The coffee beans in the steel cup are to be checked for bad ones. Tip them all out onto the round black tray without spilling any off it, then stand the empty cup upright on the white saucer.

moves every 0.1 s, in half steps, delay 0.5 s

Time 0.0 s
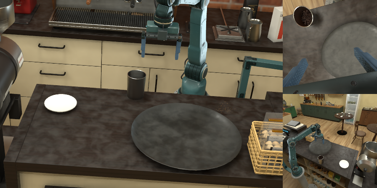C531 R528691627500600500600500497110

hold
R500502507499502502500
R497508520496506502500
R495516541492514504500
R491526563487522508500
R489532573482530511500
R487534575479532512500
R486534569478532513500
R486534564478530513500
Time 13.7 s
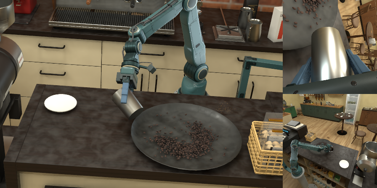C531 R498729602491567427485426434073

R416500537529500531500
R413500538528500530500
R413498538529500531500
R413500538530500530500
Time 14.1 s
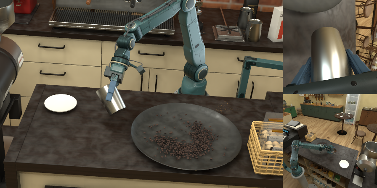C531 R482729609476576440500438421073

R413500538530500530500
R413502538529500528500
R414502536530500530500
R418502534530500527500
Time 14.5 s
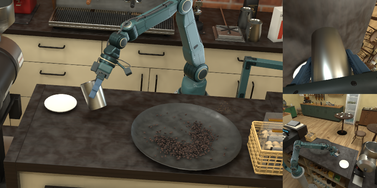C531 R465730616459580456512456411073

R429502530528500523500
R448500524520502517500
R467500515515502511500
R485500507
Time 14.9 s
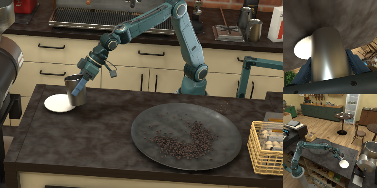C531 R448730624444578472519479404073

hold
hold
R500506500
R498514499
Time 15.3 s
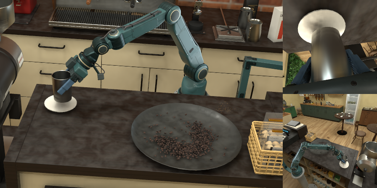C531 R435730629433573485520498402073

R498526499
R498530499
R500528500
R500520500
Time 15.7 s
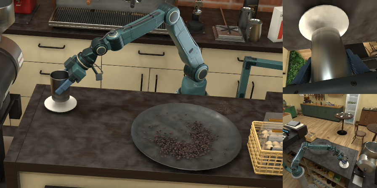C531 R434730630432572487520500402073

R500514500
R500508500
R500504500
hold
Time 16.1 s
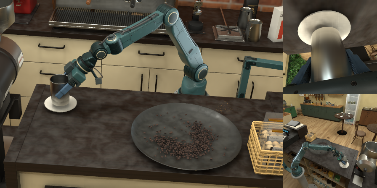C531 R433735630432572487520500402073

hold
R500500500500500500537
hold
hold
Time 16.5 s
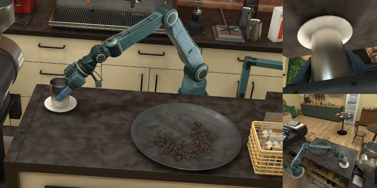C531 R433738630432572487520500402073

hold
hold
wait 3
R503496500
R510488503
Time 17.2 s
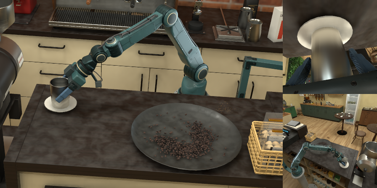C531 R433738630432572486520500402099

R524472505
R539454508
R552438511
R561428512
R562426513
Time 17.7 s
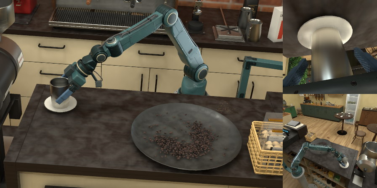C531 R434737630432572486520500402110

R558430512
R547444510
R532462506500500500500
R518480503
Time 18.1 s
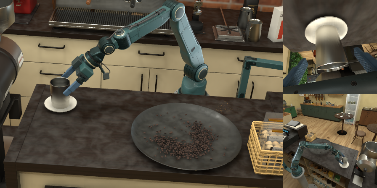C531 R442728631432572486520500402110

R506490502
hold
R500500500
hold
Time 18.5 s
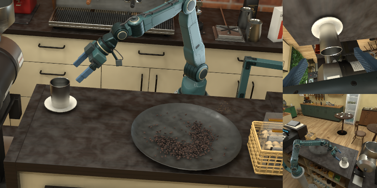C531 R452716634432572486520500402110

hold
hold
hold
hold
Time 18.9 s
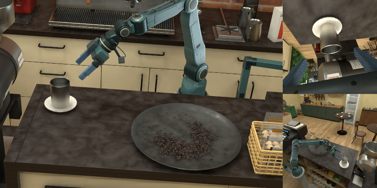C531 R454713634432572486520500402110

hold
hold
hold
hold
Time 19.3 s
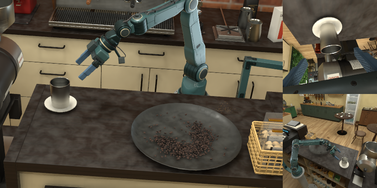C531 R454713634432572486520500402110

hold
hold
hold
hold
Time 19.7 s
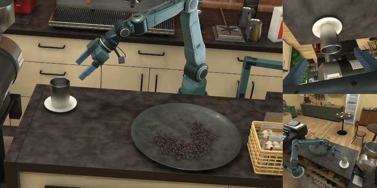C531 R454713634432572486520500402110

done
